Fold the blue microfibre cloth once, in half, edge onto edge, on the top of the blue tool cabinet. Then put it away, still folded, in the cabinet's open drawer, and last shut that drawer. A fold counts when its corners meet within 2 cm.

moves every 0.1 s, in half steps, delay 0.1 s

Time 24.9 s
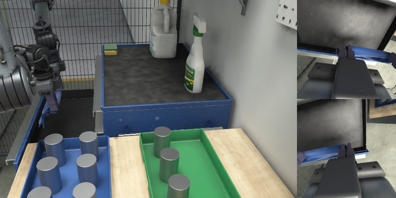C529 R409637470512599501516500401008e417574388 L402637511512599501516499401007e366558592

R494528499499500504500 L494528499501502504500
R485548499499500506500 L487550497500502508500
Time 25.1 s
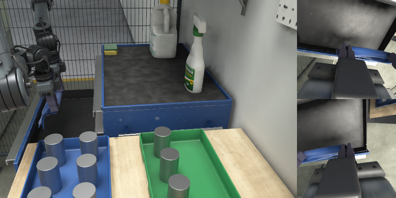C529 R409639470511599502516500401008e414575388 L402639511511599502516500401007e365559592

R485566499500498508500 L485566497500500510500
R482578494498498511500 L481576498498500511500
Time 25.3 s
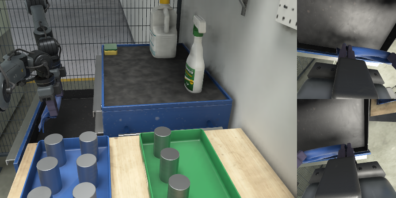C529 R408645470508600501516500401008e403576387 L401646511508600502516500401007e361561588

R485582495498500511500 L485578499498500511500e479522462
R500580498499500506500 L499576502500500508500e496524464
